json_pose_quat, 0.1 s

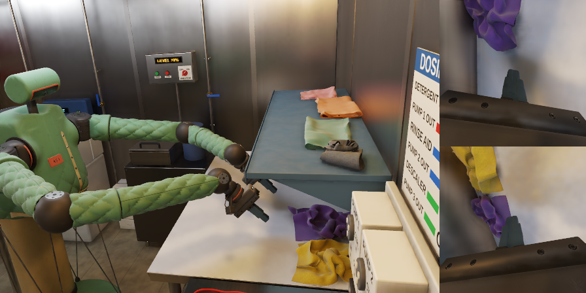R 1087 -148 979, 71 12 -69, -68 -11 -72, 0. L 1086 65 978, 72 0 -70, -70 0 -72, 0. Base. Camera 1286 -1214 1646, -29 89 -34, 96 28 -8
{"right": {"position": [1.087, -0.148, 0.979], "rotation": [0.301, -0.702, 0.594, -0.252], "gripper": 0.000}, "left": {"position": [1.086, 0.065, 0.978], "rotation": [0.276, -0.650, 0.652, -0.276], "gripper": 0.000}, "base": [0.000, 0.000, 0.000]}

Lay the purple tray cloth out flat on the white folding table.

{"right": {"position": [1.093, -0.150, 0.976], "rotation": [0.302, -0.705, 0.591, -0.251]}, "left": {"position": [1.089, 0.058, 0.976], "rotation": [0.274, -0.644, 0.658, -0.278]}}
